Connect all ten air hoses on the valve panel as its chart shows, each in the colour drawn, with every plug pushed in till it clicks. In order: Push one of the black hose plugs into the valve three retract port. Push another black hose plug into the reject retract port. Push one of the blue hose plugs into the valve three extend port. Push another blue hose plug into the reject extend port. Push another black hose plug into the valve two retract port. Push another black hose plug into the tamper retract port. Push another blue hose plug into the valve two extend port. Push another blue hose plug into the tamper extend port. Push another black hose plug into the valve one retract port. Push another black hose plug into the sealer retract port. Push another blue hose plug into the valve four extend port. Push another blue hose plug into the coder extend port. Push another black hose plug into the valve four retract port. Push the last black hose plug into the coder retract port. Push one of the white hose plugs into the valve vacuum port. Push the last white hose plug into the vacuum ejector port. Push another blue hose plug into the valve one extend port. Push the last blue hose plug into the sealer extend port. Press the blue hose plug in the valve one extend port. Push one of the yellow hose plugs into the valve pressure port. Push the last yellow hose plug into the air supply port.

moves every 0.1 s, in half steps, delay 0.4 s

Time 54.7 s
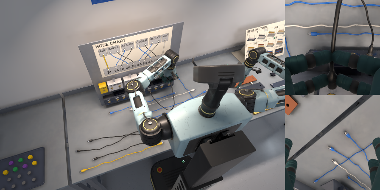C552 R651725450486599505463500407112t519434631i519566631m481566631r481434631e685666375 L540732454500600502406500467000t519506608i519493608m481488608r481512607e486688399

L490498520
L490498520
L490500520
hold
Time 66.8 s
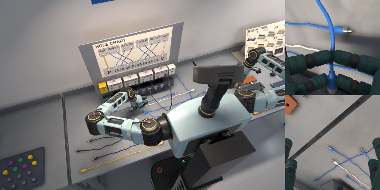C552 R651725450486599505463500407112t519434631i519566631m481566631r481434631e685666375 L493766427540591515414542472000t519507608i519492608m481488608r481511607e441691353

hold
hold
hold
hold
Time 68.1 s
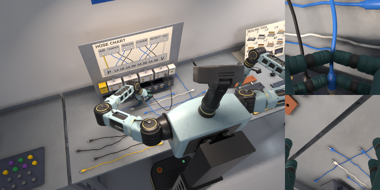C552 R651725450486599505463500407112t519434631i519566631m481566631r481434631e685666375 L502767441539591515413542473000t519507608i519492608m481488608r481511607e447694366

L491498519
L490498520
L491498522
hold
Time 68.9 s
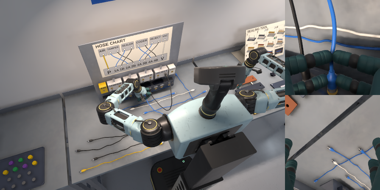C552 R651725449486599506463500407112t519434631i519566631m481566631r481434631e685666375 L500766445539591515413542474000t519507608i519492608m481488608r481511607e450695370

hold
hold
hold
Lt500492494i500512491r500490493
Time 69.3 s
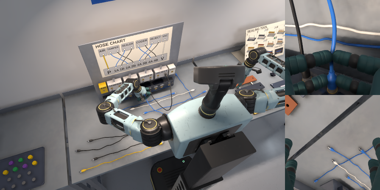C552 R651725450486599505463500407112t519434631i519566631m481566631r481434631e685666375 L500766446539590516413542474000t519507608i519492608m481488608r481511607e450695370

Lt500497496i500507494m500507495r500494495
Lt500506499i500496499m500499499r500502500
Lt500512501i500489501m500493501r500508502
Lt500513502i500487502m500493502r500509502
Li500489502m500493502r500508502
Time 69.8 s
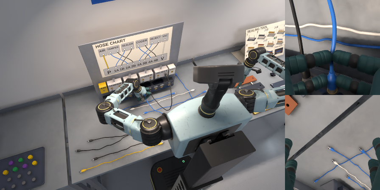C552 R651726450486599505463500407112t519434631i519566631m481566631r481434631e685666375 L500767446540590516413542474000t519507608i519492608m481488608r481511607e449695369

Lt500503500i500495501m500497501r500504501
Lr500501500
hold
hold
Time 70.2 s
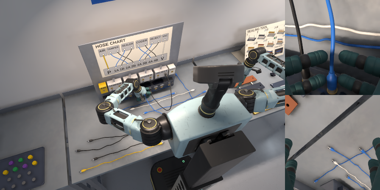C552 R651726450486599505463500407112t519434631i519566631m481566631r481434631e685666375 L500767446540590516413542474016t519517609i519484608m481483608r481517608e449695369

R484510491500516500500t500512500i500488500m500488500r500512500 L493484493t500508503i500492503m500492503r500508503
R467522486500536497500 L485468487e485476487
R445536477498558496500t500511500i500489500m500489500r500511500 L467448471500506503500t500507503r500507503e474468472
R431546472497574494500t500511499i500490499m500490499r500510499 L451438453500512506500e467462456
R420552469496582496500t500511498i500489500m500489500r500511500 L428436430501522511500
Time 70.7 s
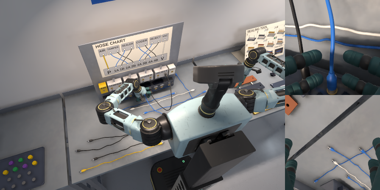C552 R651726450486599505462500407112t519435631i519566631m481566631r481434631e685666375 L500767446540590516413542474025t519520609i519479609m481480609r481521609e449695369

R416556470496588496500t500511492i500489495m500489495r500511495 L412440413499530516500
R416556470496590496500t500515484i500488488m500488488r500512488 L400442402501536520500
R416556470494590497500t500515484i500483482m500483482r500517482 L395444395501540520500
R418556469494590497500t500505499i500494499m500493499r500506499 L394446394503540521500
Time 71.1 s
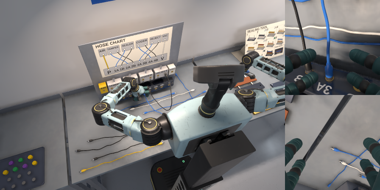C552 R643731447491599508436500423083t519451631i519551631m481551631r481449631e685666376 L495759441538591515412541477040t519528612i519472612m481472612r481528612e446691365

R418556469494590500500t500507498i500484494m500484494r500516494 L392446392503542521500
R418556469494590500500t500502497i500496494m500496494r500504494 L392446392505542521500
R418558469494590500500t500502494i500500494m500501494r500500494 L392446392505540521500
R418558472494590500500i500502495m500502495r500498495 L392446392507540519500
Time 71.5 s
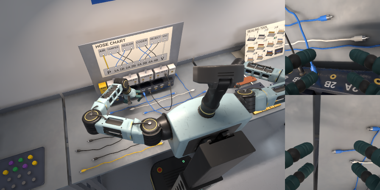C552 R632740443497600508410500457052t519468617i519536622m481536622r481464622e684669384 L482751428532594510406533492040t519528613i519472612m481472612r481528612e439685351

R419558470494590503500t500506497i500493497m500493497r500507497 L394446391507540519500
R419556473494590503500t500500499i500501500m500500499r500499500 L394446391508540518500
R419556470496588504500i500501499m500501499r500499499 L394446391508538518500e529486384
R419556470496588504500t500497501e452564553 L397448393509538517500e537494393
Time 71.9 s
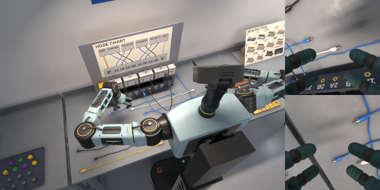C552 R619749438501600505400500505039t519472614i519528616m481528615r481472616e681677395 L465742411523597508403522514040t519528613i519472612m481472612r481528612e437680332

R422556470496586504500 L404450400509534517500
R432548474496578504500 L421460418509530514500
R445540477496564504500 L440470438508522510500
R464526486499542504500 L464482462503514506500
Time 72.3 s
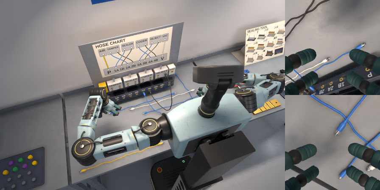C552 R604759433501600501417501556039t519472612i519528614m481528613r481472614e675689406 L446733392514599509408510538040t519528613i519472612m481472612r481528612e440677313

L483490480
hold
hold
hold
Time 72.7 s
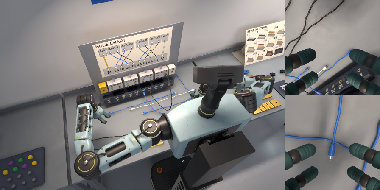C552 R593767429499600498447501585040t519472613i519528613m481528613r481472613e667698413 L433727380509599513414501552040t519528613i519472612m481472612r481528612e446676299

hold
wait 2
R506500500 L506498500
hold
hold
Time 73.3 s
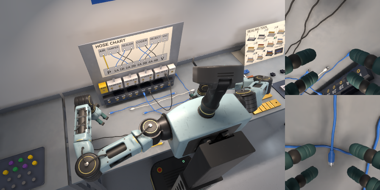C552 R592768429498600499452500588040t519472613i519528613m481528613r481472613e666700413 L432726378509599513415501553040t519528613i519472612m481472612r481528612e447676298

hold
hold
R504514501500502500500t500502497i500497497m500497497r500503497
R507530501500504500500
R509550502500508500500t500502497
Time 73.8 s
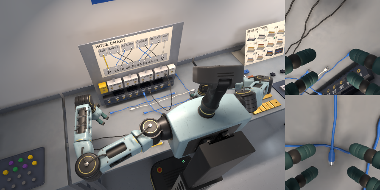C552 R592768429498600499452500588040t519472613i519528613m481528613r481472613e666699413 L432726379509599513415501553040t519528613i519472612m481472612r481528612e447676298

R511562502501508501500t500504498i500497498m500497498r500503498
R509562502501508501500t500504500i500497499m500497499r500503499
R507554501t500505500i500496499m500496499r500504499
R504542498t500505500i500496500m500496500r500504500
R504534498t500505500i500495500m500495500r500505500
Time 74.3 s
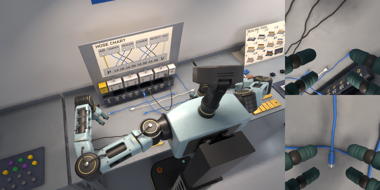C552 R593772429498600498454501589035t519474610i519526610m481526610r481474610e666701413 L432726379509599513415501553040t519528613i519472612m481472612r481528612e447676298

R503522497t500505500i500495500m500495500r500505500
R501512499t500505500i500495500m500495500r500505500
Rt500505500i500495500m500495500r500505500
Rt500505500i500495500m500495501r500505501
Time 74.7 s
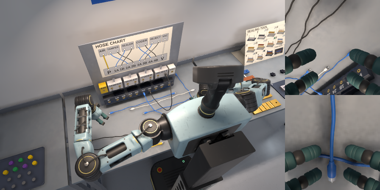C552 R593781430498600499457500590026t519480609i519522609m481522609r481478609e665704412 L432726379509599513415501553040t519528613i519472612m481472612r481528612e447676298

Rt500505500i500495500m500496501r500504501
Rt500505500i500495500m500496501r500504501
Rt500505500i500495500m500501501r500499501
Rt500505500i500495500
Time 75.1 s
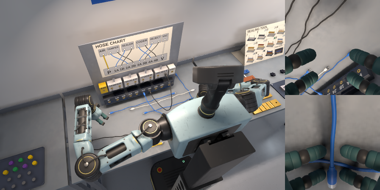C552 R594783430498600499457500590014t519486609i519516609m481516608r481484608e665704412 L432726378509599513415501553040t519528613i519472612m481472612r481528612e447676298

Rt500505500i500495500
Rt500501499i500498499m500498500r500502500
Rt500504496i500492495m500492496r500508496
Rt500508493i500488490m500487492r500512492
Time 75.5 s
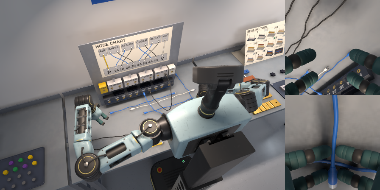C552 R594783430498600500457500590002t519492609i519511609m481513608r481487608e665705412 L432726378509599513415501553040t519528613i519472612m481472612r481528612e447676298

Rt500509493i500486490m500487491r500513491
Ri500487490
R503492497
R503472497
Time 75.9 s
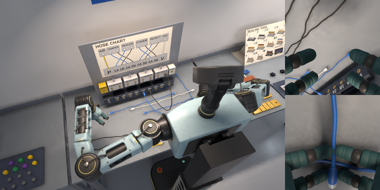C552 R594783430498600499457500590001t519493610i519510609m481514609r481487608e665704412 L432726378509599513415501553040t519528613i519472612m481472612r481528612e447676298

R497442492500496500500
R486412482501488499500
R470392462501476499500
R451382437501460499500
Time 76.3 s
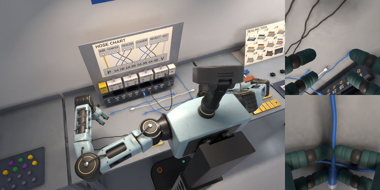C552 R594783430498600499457500590000t519493609i519509608m481512608r481488608e665705412 L432726378509599513415501553040t519528613i519472612m481472612r481528612e447676298

R431376430500448497500e453500549
R416376441500442497500e423506568
R404378448500440497500
R398382443500438497500e370498587
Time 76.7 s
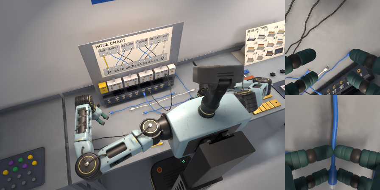C552 R592772428498600500453499588000t519494609i519509609m481512608r481488608e666701412 L432726379509599513415501553040t519528613i519472612m481472612r481528612e447676298

R390392422500436500500e348470591
R384404401500436500500e325434590
R373420402501436499500e306412575
R361436424501438499500e307412550
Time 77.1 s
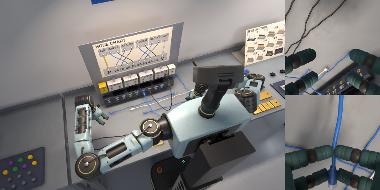C552 R580753418499600500430499571000t519494608i519509609m481512608r481488608e656702421 L432726379509599513415501553040t519528613i519472612m481472612r481528612e447676298

R354448471501436499500e330430522
R360456524500430500500e373448504
R385464577499428501500
R423474622500430503500
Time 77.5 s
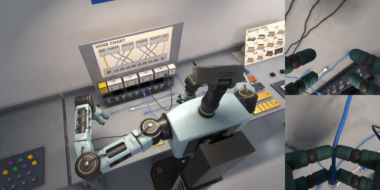C552 R564739407499600500412499547000t519494608i519508608m481512608r481488608e630695435 L432726379509599512415501553040t519528613i519472612m481472612r481528612e447676298

R455484651502434504500
R476490667503438503500
R482498664503448503500
R481510647503462503500
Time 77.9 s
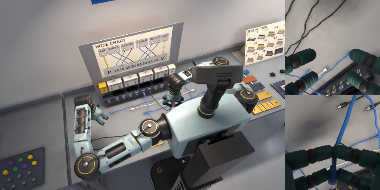C552 R539730405501600501400501508000t519495608i519508608m481512608r481488608e607685437 L432726378509599513415501553040t519528613i519472612m481472612r481528612e447676298

R478518620503476503500
R481524593504488501500
R486520563
R493512537
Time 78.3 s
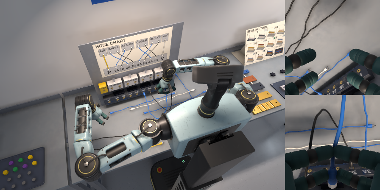C552 R532728426500600500403500477000t519495608i519508608m481512608r481488608e607683438 L432726379509599513415501553040t519528613i519472612m481472612r481528612e447676297

hold
hold
hold
hold
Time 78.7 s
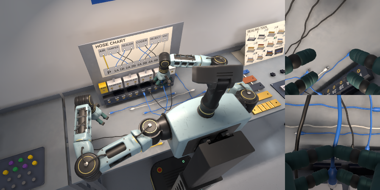C552 R528731446500600501407500464000t519495608i519508608m481512608r481488608e605683437 L432726379509599513415501553040t519528613i519472612m481472612r481528612e447676297

hold
R500498506
R498498511
R495498517
R495498520
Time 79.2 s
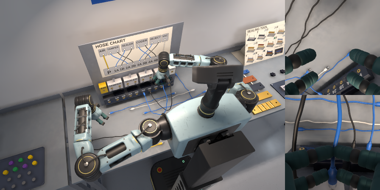C552 R528732449500600502407500464000t519495608i519508608m481512608r481488608e604683437 L432726379509599513415501553040t519528613i519472612m481472612r481528612e447676297

R494498522
R493498520
R494498519
R494498522
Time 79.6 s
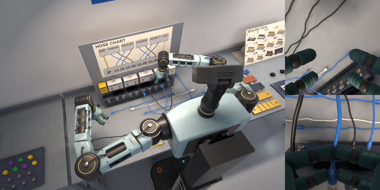C552 R527732450500600502407500464000t519495608i519508608m481512608r481488608e603683437 L432726379509599513415501553040t519528613i519472612m481472612r481528612e447676297

R496500523
R496500523
R495502520
hold
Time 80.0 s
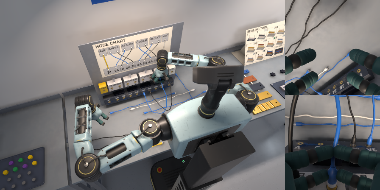C552 R526731453500600502407500464000t519495608i519508608m481512608r481488608e601683436 L432726378509599513415501553040t519528613i519472612m481472612r481528612e447676297

R500500506
R503500500e504492501
R503500500
hold
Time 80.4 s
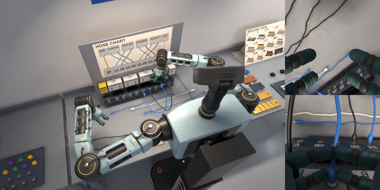C552 R525731455499600502407500464000t519495608i519508608m481512608r481488608e600683436 L432726378509599513415501553040t519528613i519472612m481472612r481528612e447676298

hold
hold
hold
hold
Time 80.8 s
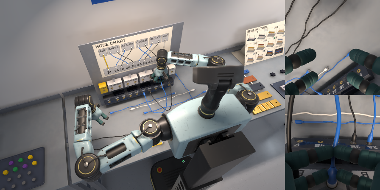C552 R525732454499600503407500464000t519495608i519508608m481512608r481488608e600682436 L432726378509599513415501553040t519528613i519472612m481472612r481528612e447676298

Rt500502497i500494494m500493495r500508494
Rt500492500i500504499m500501499r500499498
Rt500488501i500511501m500508501r500493501
Rt500486502i500512502m500509502r500492501
Ri500509501r500492501
Rt500496501m500503501r500497501
Rt500499500r500499500
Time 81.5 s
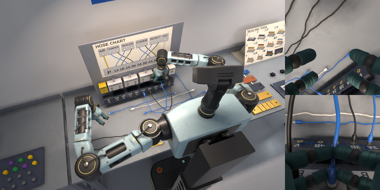C552 R525732454499600502407500464000t519493607i519509608m481512608r481487608e600682436 L432726378509599513415501553040t519528613i519472612m481472612r481528612e447676298

hold
hold
hold
hold
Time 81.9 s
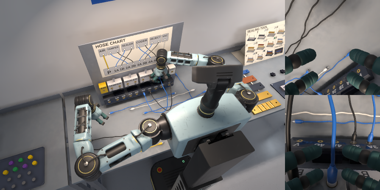C552 R525732455499600502407500464024t519480609i519520609m481520609r481479609e600682436 L432726379509599512415501553040t519528613i519472612m481472612r481528612e447676297

R505480494t500495501i500505501m500505501r500495501 L520508502499504501500
R512460489t500492503i500508503m500508503r500492503 L541520505499510501500
R542444486501494501500t500493503i500507503 L573540512497520503500
R580442486501486501500i500504503 L599554516496526504500
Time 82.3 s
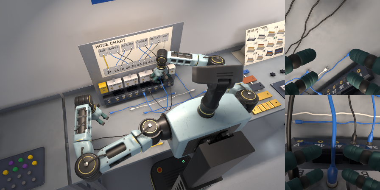C552 R525732455499600502407500464025t519480609i519521609m481520609r481480609e600682436 L432726379509599513415501553040t519528613i519472612m481472612r481528612e447676297

R622454484503478503500 L621566521495532506500
R654466485501472501500i500501501r500499501 L634572521493536507500
R671474484503470500500e665500490 L639576523495538506500
R676478484503468500500e670496473 L640576524495538506500
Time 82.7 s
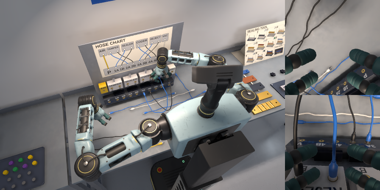C552 R527727454499600502407500463037t519473612i519527611m481526612r481474611e602680437 L437729379509599511418501557040t519528613i519472612m481472612r481528612e447676298

R678480482503468500500 L636578528495538506500
R678482482503468500500 L636578531496538507500
R678488485501466501500 L637578530496538507500
R679492486501466501500 L639576523496538507500
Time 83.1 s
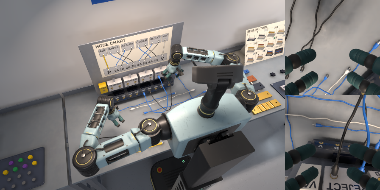C552 R547721452497600504413499451040t519472612i519528613m481528612r481472612e624679438 L456741383506600506430500571040t519528613i519472612m481472612r481528612e443676304

R679502489501466501500 L638574517497536506500e505554656
R681508491503468500500 L629570512499534507500e519554649
R678516494501468501500 L605558509500528506500e528548625
R677522495501466501500 L577542507500522506500
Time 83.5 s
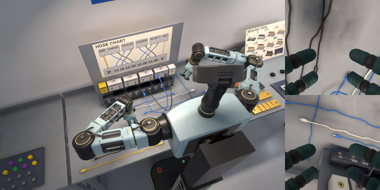C552 R575718450494600507423500437040t519472612i519528613m481528612r481472613e651679430 L477753388503600502446500584040t519528613i519472612m481472612r481528612e437680323

R675526497503466503500 L545524503
R675526497503466503500 L523512502
R673526497503468503500e536482374
R663524496503470503500
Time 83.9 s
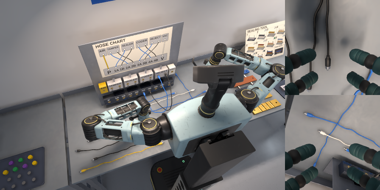C552 R603719449491599507435500424040t519472612i519528613m481528612r481472613e674678410 L498765391499600500463500593040t519528613i519472612m481472612r481528612e439689347

R634520497504476501500 L499500499
R602514498503482500500
R561508498501488499500
R530504497
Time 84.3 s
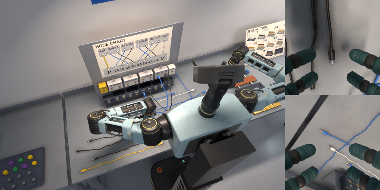C552 R631723449487599506451499413040t519472612i519528613m481528612r481472613e684674386 L504768392497600500468499595040t519528613i519472612m481472612r481528612e442693354

hold
hold
hold
hold
